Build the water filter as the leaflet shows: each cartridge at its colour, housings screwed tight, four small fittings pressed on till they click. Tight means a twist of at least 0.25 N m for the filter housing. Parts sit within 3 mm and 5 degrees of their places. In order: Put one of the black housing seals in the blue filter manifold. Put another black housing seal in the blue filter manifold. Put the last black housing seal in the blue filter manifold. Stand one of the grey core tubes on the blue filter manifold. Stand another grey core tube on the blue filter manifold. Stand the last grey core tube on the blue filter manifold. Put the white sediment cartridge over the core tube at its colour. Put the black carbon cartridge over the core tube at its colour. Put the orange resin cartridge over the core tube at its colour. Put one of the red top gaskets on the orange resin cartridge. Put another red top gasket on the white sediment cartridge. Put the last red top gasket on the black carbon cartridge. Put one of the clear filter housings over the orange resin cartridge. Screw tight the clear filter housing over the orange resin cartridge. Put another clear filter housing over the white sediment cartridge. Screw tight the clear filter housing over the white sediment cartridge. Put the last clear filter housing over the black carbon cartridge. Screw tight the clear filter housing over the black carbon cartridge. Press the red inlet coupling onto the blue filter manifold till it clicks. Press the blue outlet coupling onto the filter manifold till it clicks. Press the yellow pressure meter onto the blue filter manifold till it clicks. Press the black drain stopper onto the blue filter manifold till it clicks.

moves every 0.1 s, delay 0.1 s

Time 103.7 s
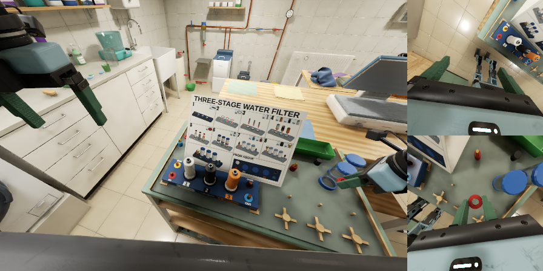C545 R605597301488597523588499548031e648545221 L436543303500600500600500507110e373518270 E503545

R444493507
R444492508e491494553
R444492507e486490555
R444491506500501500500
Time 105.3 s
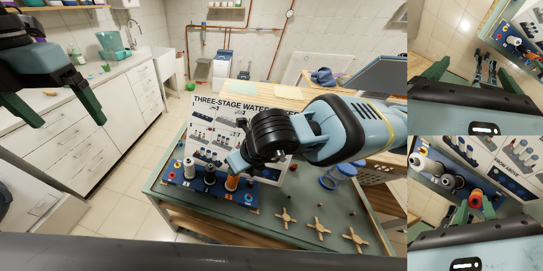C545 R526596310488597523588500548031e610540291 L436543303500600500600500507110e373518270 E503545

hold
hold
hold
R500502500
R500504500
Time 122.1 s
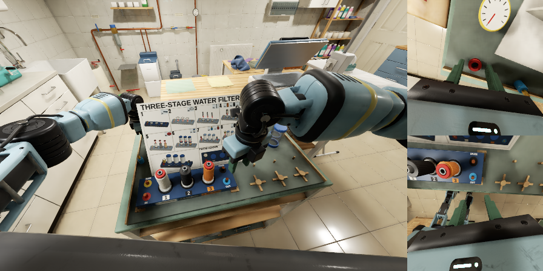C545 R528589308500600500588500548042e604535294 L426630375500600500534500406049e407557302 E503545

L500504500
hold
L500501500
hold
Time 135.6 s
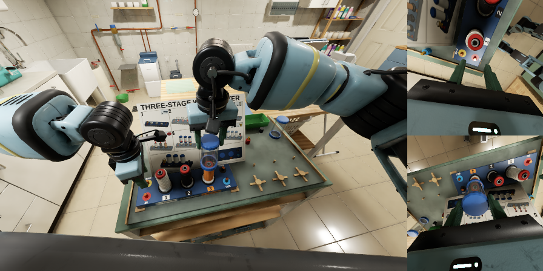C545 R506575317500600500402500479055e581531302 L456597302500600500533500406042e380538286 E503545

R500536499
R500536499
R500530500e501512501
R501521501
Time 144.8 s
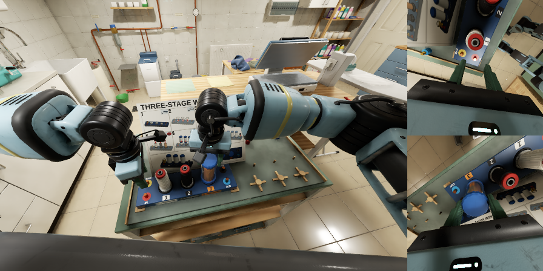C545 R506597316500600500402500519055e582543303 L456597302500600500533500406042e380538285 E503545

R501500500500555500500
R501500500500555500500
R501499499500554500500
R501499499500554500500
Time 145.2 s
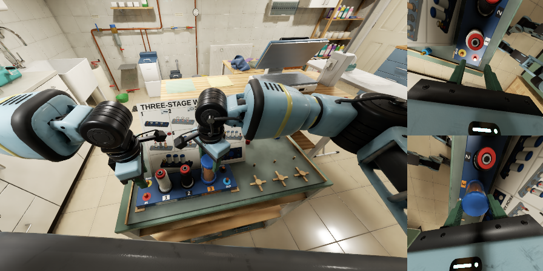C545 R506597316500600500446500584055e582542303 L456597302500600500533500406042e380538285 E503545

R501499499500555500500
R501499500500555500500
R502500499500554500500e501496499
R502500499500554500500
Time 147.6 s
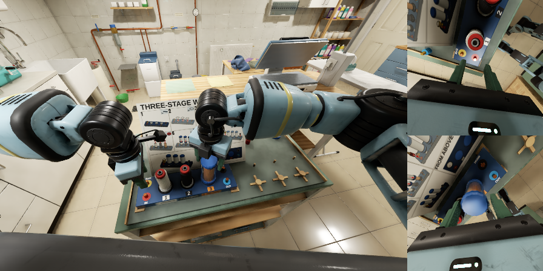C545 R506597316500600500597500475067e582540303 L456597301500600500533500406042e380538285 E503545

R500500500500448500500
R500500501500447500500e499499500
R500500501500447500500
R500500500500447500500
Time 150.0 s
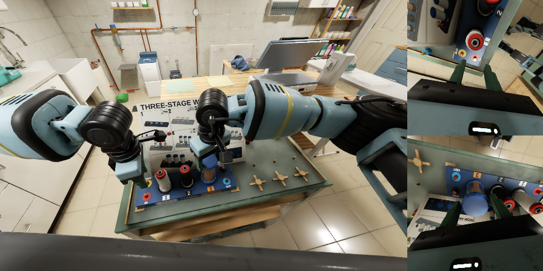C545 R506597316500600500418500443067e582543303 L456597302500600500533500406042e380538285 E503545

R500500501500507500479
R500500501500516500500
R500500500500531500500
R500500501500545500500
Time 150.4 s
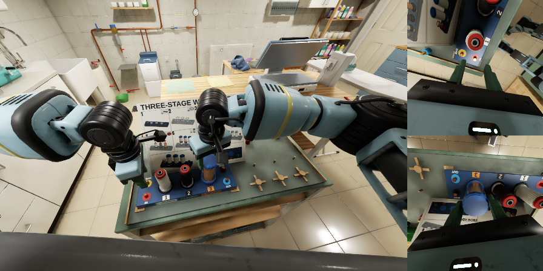C545 R506597316499600500410499457055e582543303 L456597302500600500533500406042e380538286 E503545

R500500501500551499500
R500500501500553499500
R500500501500553500500e499496500
R500500500500553499500
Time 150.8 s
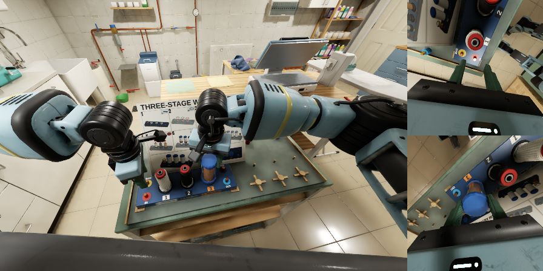C545 R506597316500600500405500531055e582543303 L456597302500600500533500406042e380538286 E503545

R501500500500553499500
R501500500500553499500
R501500500500553499500
R501500500500553499500
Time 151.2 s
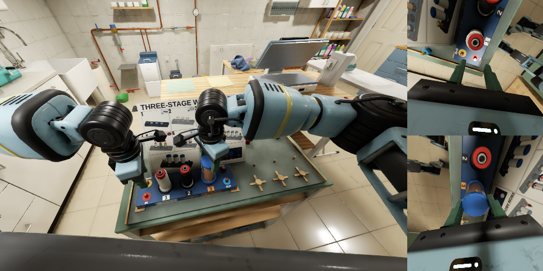C545 R506597316500600500454500589055e582542303 L456597302500600500533500406042e380538285 E503545

R502500499500552499500
R502500499500552500500e500496500
R502500498500553500500
R502500498500553500500
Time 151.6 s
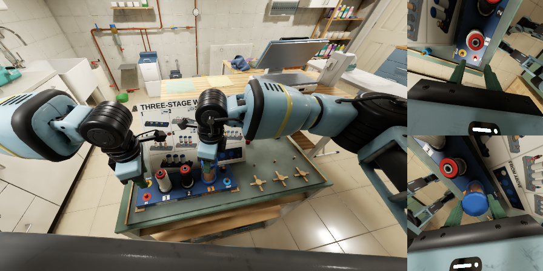C545 R506597316500600500530500595055e582541303 L456597301500600500533500406042e381538285 E503545

R502500498499553500500
R502500498499553500500
R502500498499553500500
R501500497499552500500e500496500
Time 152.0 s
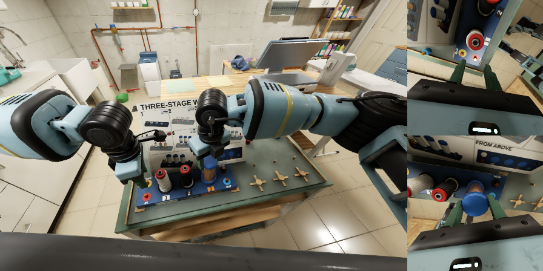C545 R506597317500600501593500537055e582541303 L456597301500600500533500406042e381538285 E503545

R501500497499552500500
R501500497499553500500
R501500497499553500500
R501500497499552501500
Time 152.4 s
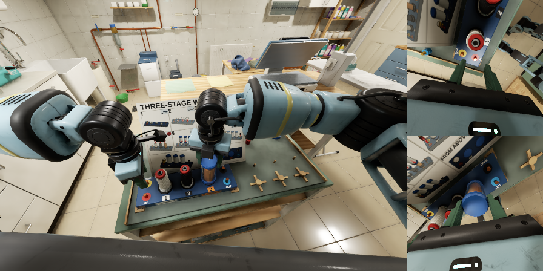C545 R506597317500600500595500470055e582540303 L456597301500600500533500406042e380538285 E503545

R500500497500552501500
R500500498500551501500
R500500498500543501500
R500500498500531501514
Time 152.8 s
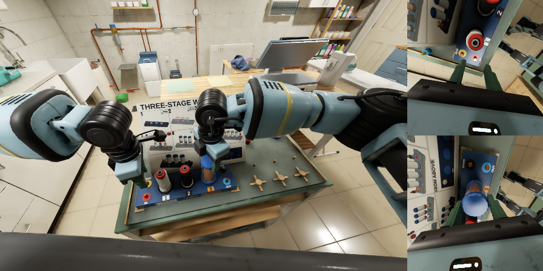C545 R506597317500600500549500413055e582539303 L456597301500600500533500406042e380538285 E503545

R500500498500511501512
R499500499500490500500e500497499
R499500500500469500500
R499500500500453500500
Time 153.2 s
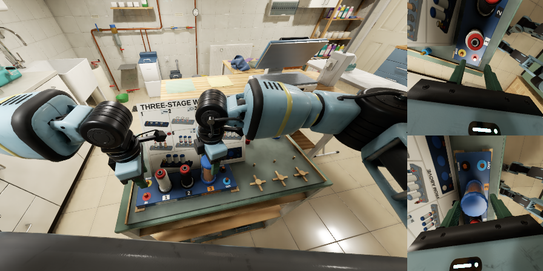C545 R506598317500600500544500410067e582539303 L456597302500600500533500406042e380538286 E503545

R500501500500447500500
R500499501500446500500
R500500501500446500500
R500501500500445500500
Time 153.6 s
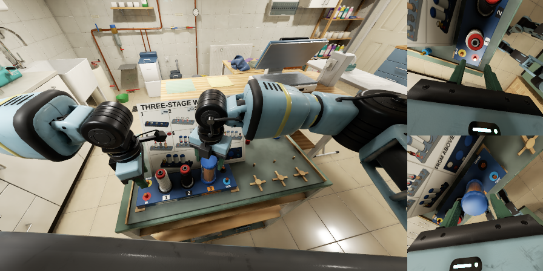C545 R506598317500600500597500477067e582541303 L456597302500600500533500406042e380538286 E503545

R501500499500445500500
R501500499500446500500
R500500499500446500500e501499500
R500500500500446500500
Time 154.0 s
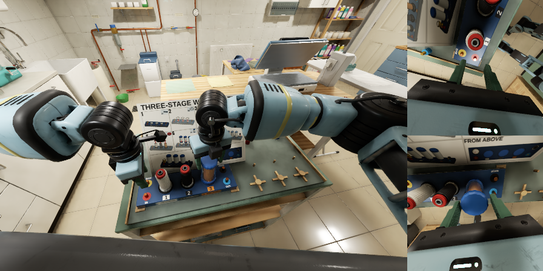C545 R506598317501600500589500546067e582541303 L456597302500600500533500406042e380538286 E503545

R500499500500445500500
R501500500500445500500
R500500500499446500500
R500500500499446500500
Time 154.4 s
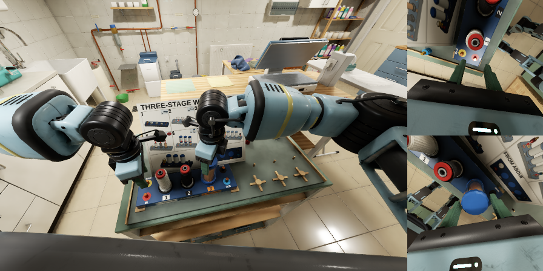C545 R506598316500600500528500596067e582542303 L456597302500600500533500406042e380538286 E503545

R499500500500446500500
R499500501500446500500
R499500501500445500500e499498500
R500500501500445500500
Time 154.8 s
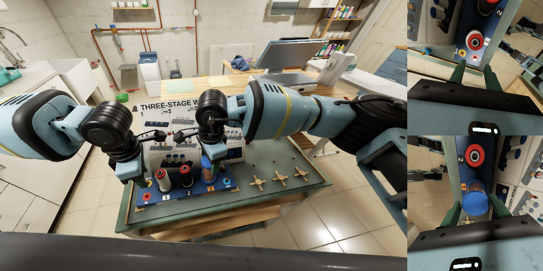C545 R506598317500600500450500587067e582543303 L456597302500600500533500406042e380538286 E503545

R500500500500446500500
R500500500500446500500
R500500500500445500500
R500500500500446500500
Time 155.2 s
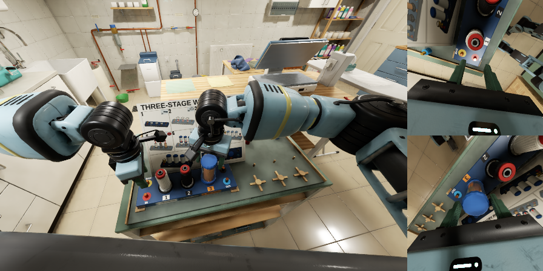C545 R506598317500600500401500514067e582543303 L456597302500600500533500406042e380538286 E503545

R500500500500446500500
R501500500500446500500
R501500500500446500500
R500500500500447500500
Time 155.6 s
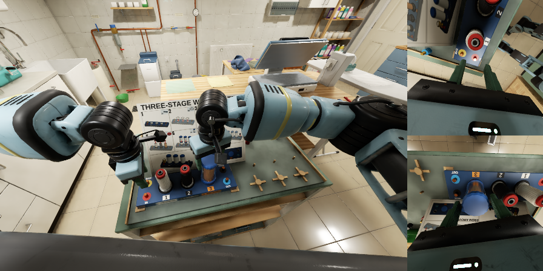C545 R506598317500600500415500447067e582544303 L456597302500600500533500406042e380538286 E503545

R499500500500456500500e499497500
R499500500500468500500
R500500500500483500500
R500501499500494500500
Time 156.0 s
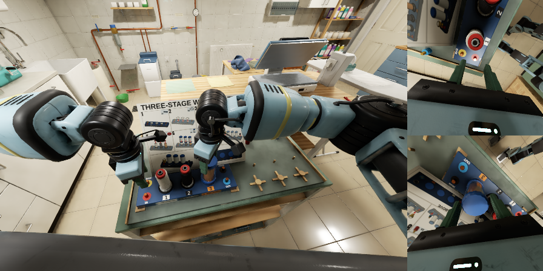C545 R506598317500600500459500409067e582543303 L456597302500600500533500406042e380538286 E503545

R500500500
hold
R500500500500501500480
R500500500500507500500
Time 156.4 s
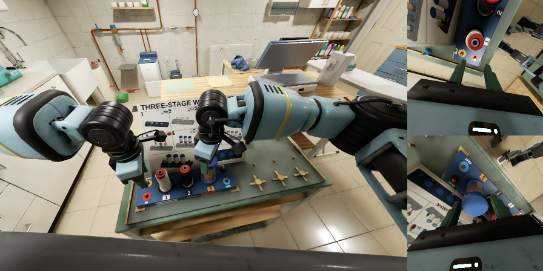C545 R506598317499600500461500408065e582543303 L456597302500600500533500406042e380538286 E503545

R500500500500516500500
R500500500500530500500
R500500500500543500500
R500500500500550500500
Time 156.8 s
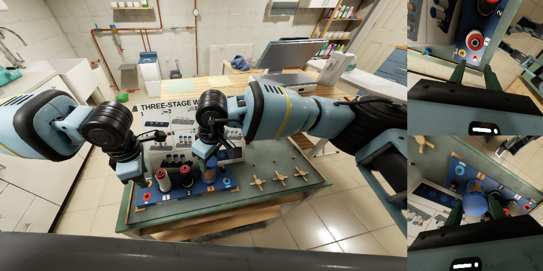C545 R506598317500600500433500426055e582543303 L456597302500600500533500406042e380538286 E503545

R500500500500551500500
R500500500500551500500
R500500500500551500500e500496500
R501500499500551500500
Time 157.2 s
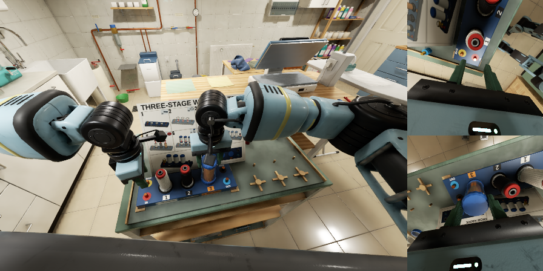C545 R506598317500600501400500492055e582544303 L456597302500600500533500406042e380538286 E503545

R501500499500551500500
R501500500500551500500
R501500500500551500500
R501500500500551500500
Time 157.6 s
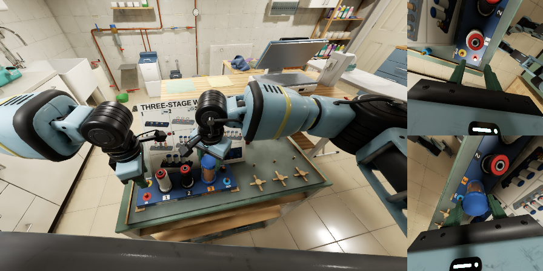C545 R506598317500600500422500562055e582543303 L456597302500600500533500406042e380538286 E503545

R501500500500551500500
R501500499500551500500e501497500
R501499499500551500500
R501499499500551500500
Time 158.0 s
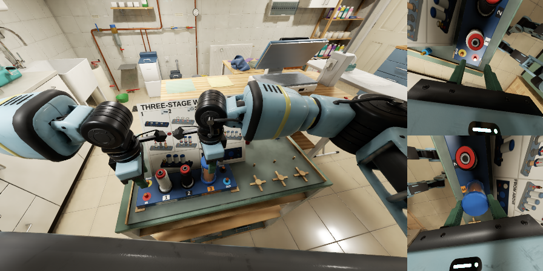C545 R506598317500600500486500599055e582542303 L456597302500600500533500406042e380538285 E503545

R501499499500551500500
R501499499500552500500
R502499499500549500500
R502499499500538500500
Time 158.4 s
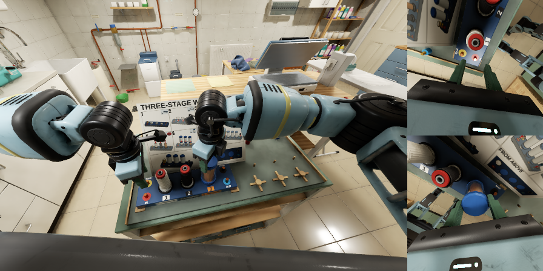C545 R506598317500600500558500581055e582542303 L456597302500600500533500406042e380538285 E503545

R502499499500525500500
R501499499500516500500
R501499499500512500500e500496500
R501499499500511500500
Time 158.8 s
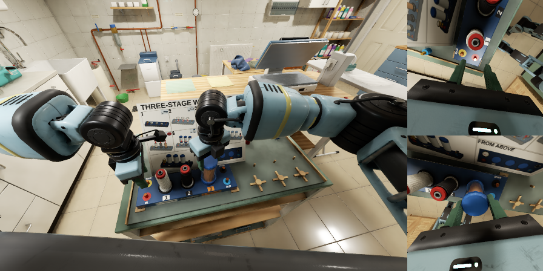C545 R506598317500600500583500556055e582542303 L456597302500600500533500406042e380538285 E503545

R501499499500511500500
R501499499500510500500
R501499499500510500500
R501499499500510500500
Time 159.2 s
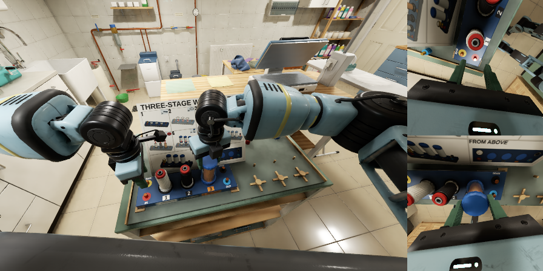C545 R506598317500600500592500540055e582541303 L456597302500600500533500406042e380538285 E503545

R501499499500510500500
R501499498500510500500
R500499498500510500500
R500499499500510500500
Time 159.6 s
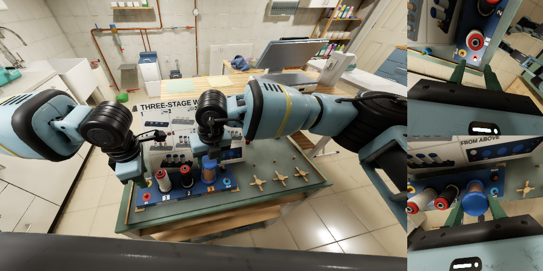C545 R506598317500600500596500527055e582541303 L456597302500600500533500406042e380538285 E503545

R500499499500510500500
R500500499500511500500
R500500499500511500500
R500500498500511500500
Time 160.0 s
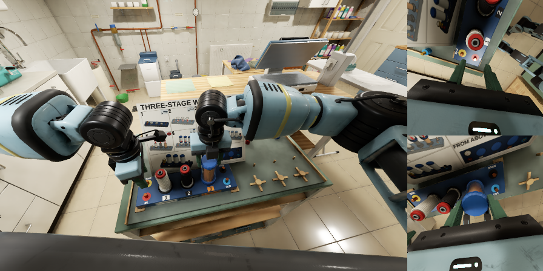C545 R506598317500600500599500512055e582541303 L456597302500600500533500406042e380538285 E503545

R500500498500511500500
R500500499500509500500
R500500500500500500500
hold
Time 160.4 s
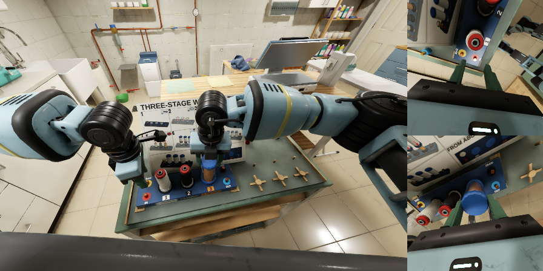C545 R506598316500600500600500501055e582541303 L456597302500600500533500406042e380538285 E503545

hold
R500500500500498500490
hold
R500500500500498500514
R500500500500498500512
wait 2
